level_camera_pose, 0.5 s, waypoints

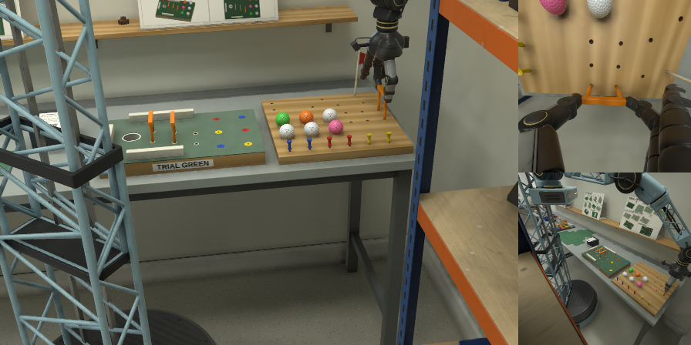R 339 748 1782, 0 100 0, -12 0 99, 72, tips 0 -50 176, 30 108 170, 0 45 178, -30 107 171. Base. Camera 832, -2 50 87, 100 3 0
R585687696500600500488500599072t500500500i500500500m500500500r500500500 B500500500

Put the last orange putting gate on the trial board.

R584678695500600500488500599057t500516498m500475495r500501499
